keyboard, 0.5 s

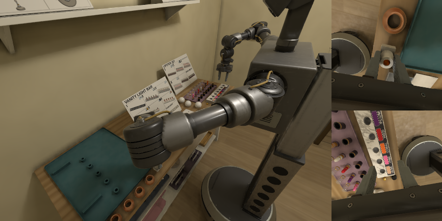R 430 541 1137, 0 100 0, 79 0 -61, 45. L -92 665 451, 0 100 -1, -79 0 61, 26. Base. Camera 722, -4 59 81, 100 7 0

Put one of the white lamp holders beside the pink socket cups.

L> f20 s1 x6
